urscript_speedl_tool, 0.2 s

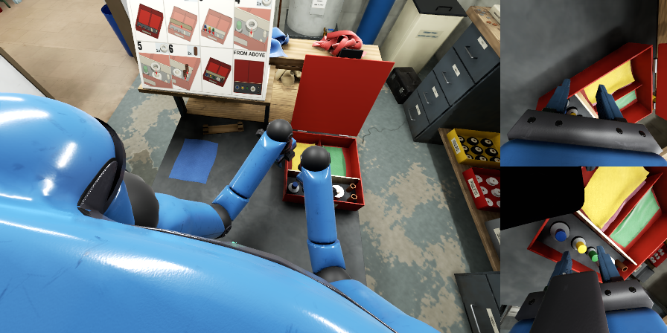R 220 684 333, 21 96 19, 71 -28 65, 50. L 132 685 428, 21 96 19, 71 -28 65, 50. Base. Head 26 60. Camera 800, 0 87 50, 100 0 0

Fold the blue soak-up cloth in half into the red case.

speedl(in_tool([0.000, 0.000, 0.000, 0.00, 0.00, 0.00]), a=5) # right
rq_move(120) # right
speedl(in_tool([0.000, 0.000, 0.000, 0.00, 0.00, 0.00]), a=5) # left
rq_move(120) # left
set_base([0.000, 0.018, 0.12])
set_head([0.00, 0.00])
